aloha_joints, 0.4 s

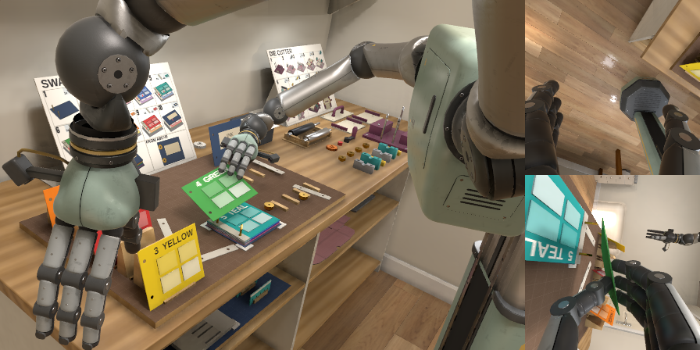R joints 64 70 -101 92 -6 60 39, 479 -219 120, 4 98 -17, -17 17 97, 0, tips 0 -8 144, 23 7 147, 0 8 146, -23 6 146. L joints -25 140 13 107 -54 36 -134, 494 402 269, 0 0 -100, 0 -100 0, 126, tips 0 76 145, 23 -74 147, 0 -74 147, -23 -74 147. Torso joints 733. Base. Camera 307 786 610, 9 -90 -43, -98 -16 14
[-0.437, 2.451, 0.222, 1.867, -0.940, 0.625, -2.331, 1.00, 0.000, 0.076, 0.145, 0.023, -0.074, 0.147, 0.000, -0.074, 0.147, -0.023, -0.074, 0.147, 1.112, 1.224, -1.762, 1.612, -0.099, 1.053, 0.673, 0.00, 0.000, -0.008, 0.144, 0.023, 0.007, 0.147, 0.000, 0.008, 0.146, -0.023, 0.006, 0.146, 0.733, 0.000, 0.000, 0.000]

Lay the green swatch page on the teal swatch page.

[-0.439, 2.452, 0.223, 1.865, -0.940, 0.625, -2.332, 1.00, 0.000, 0.076, 0.145, 0.023, -0.074, 0.147, 0.000, -0.074, 0.147, -0.023, -0.074, 0.147, 0.937, 1.257, -1.698, 1.614, -0.048, 1.188, 0.885, 0.00, 0.000, 0.004, 0.138, 0.023, -0.002, 0.143, 0.000, -0.001, 0.143, -0.023, 0.000, 0.143, 0.733, 0.000, 0.000, 0.000]
